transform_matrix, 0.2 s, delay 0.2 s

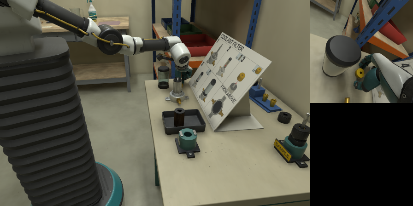R 641 -123 15, 0 0 -100, 68 73 0, 51, tips 15 14 124, 24 79 126, 6 80 126, -10 40 66, -22 39 60. Base. Camera 109 -951 491, 36 78 -52, 90 -43 -2
matrix: -0.734 0.679 -0.004 0.641 0.679 0.734 0.005 -0.123 0.006 0.001 -1.000 0.015; gripper: 0.051; thumb: 0.015 0.014 0.124; index: 0.024 0.079 0.126; middle: 0.006 0.080 0.126; ring: -0.010 0.040 0.066; little: -0.022 0.039 0.060
base: 0.000 0.000 0.000

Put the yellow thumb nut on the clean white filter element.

matrix: -0.733 0.680 -0.003 0.641 0.680 0.733 0.003 -0.123 0.004 0.001 -1.000 0.015; gripper: 0.028; thumb: 0.015 0.026 0.124; index: 0.024 0.066 0.126; middle: 0.006 0.068 0.126; little: -0.021 0.039 0.059
